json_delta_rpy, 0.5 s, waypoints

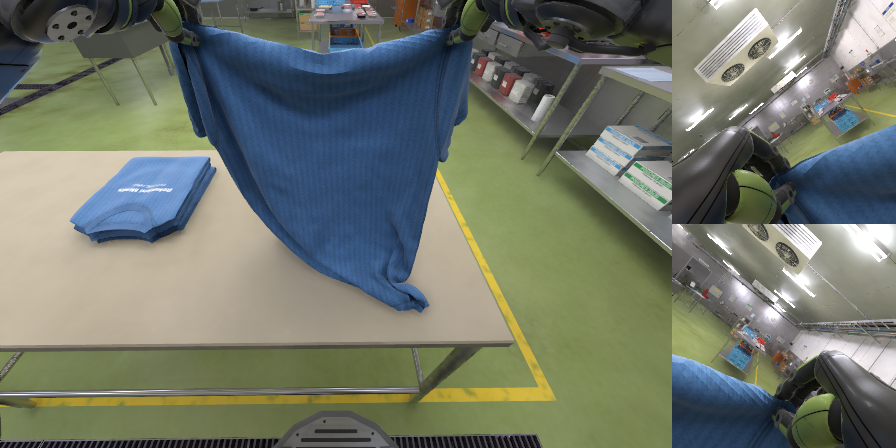R 569 -176 1254, 68 2 -73, 73 2 68, 0, tips 16 46 121, 23 59 126, 4 58 125, -13 52 122, -28 54 110. L 562 211 1254, 68 2 -74, -74 -2 -68, 0, tips 18 -46 121, 22 -62 126, 3 -58 124, -12 -54 122, -28 -57 109. Base. Head 0 46. Camera 103 0 1332, 70 0 -72, 0 -100 0

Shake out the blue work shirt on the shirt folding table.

{"right": {"position": {"x": -6.0, "y": -6.0, "z": 20.0}, "rotation": {"roll": 0.2, "pitch": -2.7, "yaw": -1.2}, "thumb": {"thumb_x": 2.8, "thumb_y": 22.2, "thumb_z": -11.9}, "index": {"index_x": -2.6, "index_y": -18.6, "index_z": -7.6}, "middle": {"middle_x": 0.2, "middle_y": -7.5, "middle_z": -3.4}, "ring": {"ring_x": 0.0, "ring_y": 1.3, "ring_z": 0.0}, "little": {"little_x": 0.1, "little_y": 0.4, "little_z": 0.0}}, "left": {"position": {"x": 2.0, "y": -6.0, "z": 20.0}, "rotation": {"roll": 0.2, "pitch": -2.7, "yaw": -1.4}, "thumb": {"thumb_x": 1.2, "thumb_y": -21.9, "thumb_z": -11.0}, "index": {"index_x": -1.2, "index_y": 17.9, "index_z": -6.8}, "middle": {"middle_x": 1.0, "middle_y": 6.6, "middle_z": -1.9}, "ring": {"ring_x": 0.0, "ring_y": 0.1, "ring_z": 0.0}, "little": {"little_x": 0.1, "little_y": 0.0, "little_z": 0.0}}, "base": {"forward": 0.4, "left": -0.1, "turn_left": 0.0}, "head": {"pan": 0.0, "tilt": -0.1}}
